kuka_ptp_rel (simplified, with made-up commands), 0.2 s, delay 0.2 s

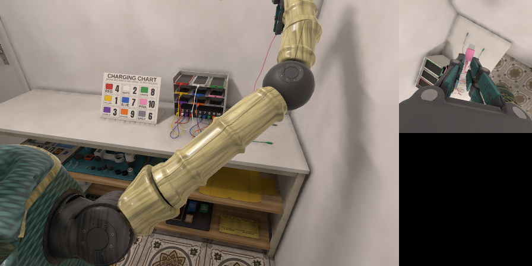R joints 147 54 66 52 94 110 -101, 698 -737 1302, 30 -13 -95, -95 -4 -30, 15. Torso joints 405. Base. Camera -225 -412 1392, 84 -1 -54, 0 -100 3

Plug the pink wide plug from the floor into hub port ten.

PTP_REL {A1 0.10, A2 0.03, A3 0.01, A4 0.14, A5 -0.02, A6 0.06, A7 0.09}
GRIP(5.4)
SET_base({forward 51.7, left -1.2, turn_left -2.72})
